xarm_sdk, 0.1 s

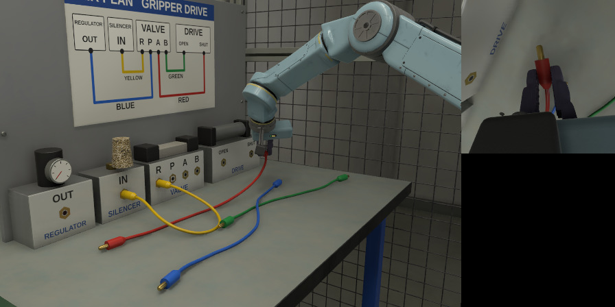R 738 -285 83, 27 -42 -87, -76 -65 8, 15. Base. Camera 140 681 324, 58 -79 -21, -81 -59 0
arm.set_servo_cartesian([738.4, -285.1, 83.2, 174.5, -29.3, -46.6])
arm.set_gripper_position(180)
base.move(0.0, 0.0, 0.0)

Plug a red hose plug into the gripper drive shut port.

arm.set_servo_cartesian([739.8, -296.3, 98.2, 171.6, -29.3, -36.2])
arm.set_gripper_position(5)
